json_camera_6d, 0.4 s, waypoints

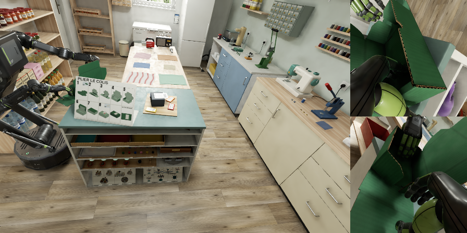R -864 -160 1283, 13 64 76, 57 -68 47, 44, tips 15 17 125, 21 76 125, 4 77 125, -12 77 122, -28 80 109. L -752 -306 1531, 15 80 59, 30 -60 74, 96, tips 15 9 124, 20 -103 125, 4 -103 125, -13 -102 122, -28 -101 104. Base. Camera 1701, 12 -77 -63
{"right": {"position": [-0.864, -0.160, 1.283], "rotation": [-0.814, -0.367, 0.450, 0.565, -0.676, 0.472], "gripper": 0.044, "thumb": [0.015, 0.017, 0.125], "index": [0.021, 0.076, 0.125], "middle": [0.004, 0.077, 0.125], "ring": [-0.012, 0.077, 0.122], "little": [-0.028, 0.080, 0.109]}, "left": {"position": [-0.752, -0.306, 1.531], "rotation": [-0.942, -0.063, 0.328, 0.298, -0.602, 0.740], "gripper": 0.096, "thumb": [0.015, 0.009, 0.124], "index": [0.020, -0.103, 0.125], "middle": [0.004, -0.103, 0.125], "ring": [-0.013, -0.102, 0.122], "little": [-0.028, -0.101, 0.104]}, "base": [0.000, 0.000, 0.000]}

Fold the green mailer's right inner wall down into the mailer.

{"right": {"position": [-0.879, -0.139, 1.261], "rotation": [-0.863, -0.362, 0.352, 0.486, -0.786, 0.383], "gripper": 0.075, "thumb": [0.015, 0.001, 0.125], "index": [0.021, 0.092, 0.125], "middle": [0.004, 0.092, 0.125], "ring": [-0.012, 0.092, 0.122], "little": [-0.028, 0.094, 0.108]}, "left": {"position": [-0.744, -0.339, 1.500], "rotation": [-0.944, -0.069, 0.322, 0.296, -0.608, 0.737], "gripper": 0.093, "thumb": [0.015, 0.009, 0.124], "index": [0.022, -0.099, 0.126], "middle": [0.004, -0.103, 0.125], "ring": [-0.013, -0.102, 0.122], "little": [-0.028, -0.102, 0.104]}, "base": [0.000, 0.000, 0.000]}
